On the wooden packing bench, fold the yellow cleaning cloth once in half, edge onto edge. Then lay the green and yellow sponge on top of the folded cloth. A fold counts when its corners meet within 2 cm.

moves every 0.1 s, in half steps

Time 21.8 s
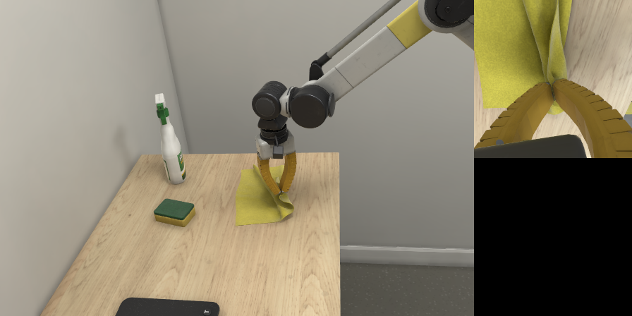C532 R509687499500600500597500526000e592566463

R473498491500484502500
hold
hold
hold
hold
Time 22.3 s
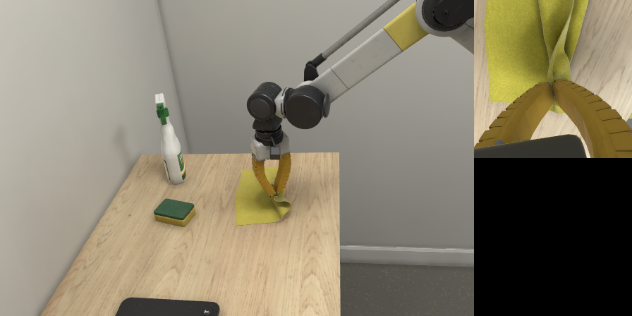C532 R506687498500600500595500530000e590567463

hold
hold
hold
hold
hold
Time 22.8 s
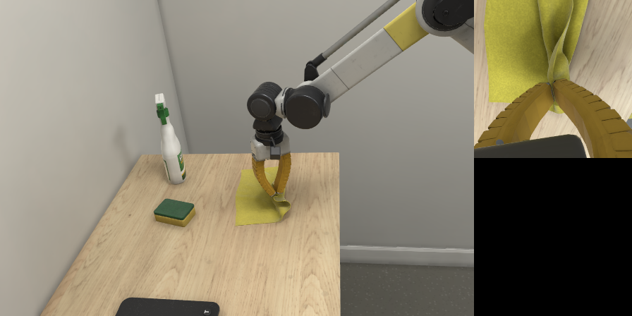C532 R507687498500600500595500530000e590567463

hold
hold
hold
R484498494500492500500
R469496489500484500500
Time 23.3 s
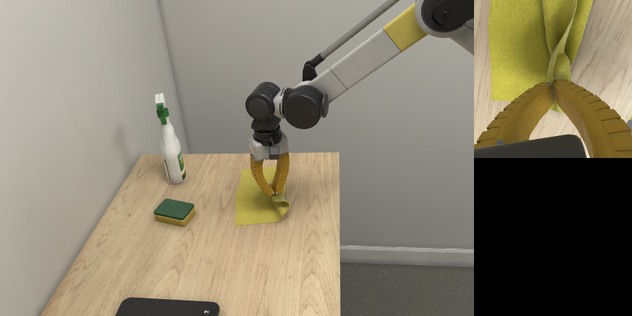C532 R505687498500600500594500534000e590567462

R453502483500476500500
R446508481500470500500
R440518478502468500500
R442526478502468502500
R450532477500472502500
